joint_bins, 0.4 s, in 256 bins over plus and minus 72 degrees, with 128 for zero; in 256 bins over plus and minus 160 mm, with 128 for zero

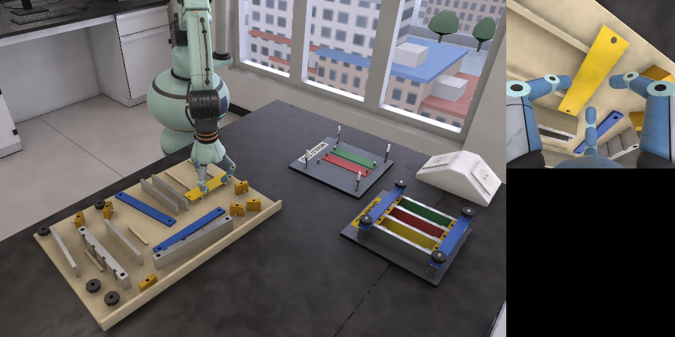R joints 38 47 89 4 41 -36, 443 -346 39, 0 0 -100, 100 -7 0, 58, tips 0 -37 138, 32 18 138, -32 19 138. Torso joints 321. Base. Camera 1137 -943 733, -54 61 -58, 75 66 0

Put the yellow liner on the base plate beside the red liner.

128 131 128 128 126 128 105 128 128 128 128 128 128 128 128 128 128 128 128 128
